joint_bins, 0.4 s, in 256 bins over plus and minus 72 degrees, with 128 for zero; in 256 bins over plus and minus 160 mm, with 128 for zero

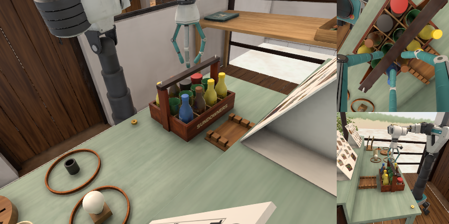R joints 78 35 -79 117 83 -98 90, 511 -73 251, 0 0 -100, 98 -18 0, 44, tips 0 -30 198, 24 14 198, -24 14 198. Torso joints 492. Base. Camera 819 -732 566, -44 67 -60, 87 48 -9

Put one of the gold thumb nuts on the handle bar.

128 140 130 138 131 128 98 74 128 126 129 131 130 129 125 130 129 128 128 128 128
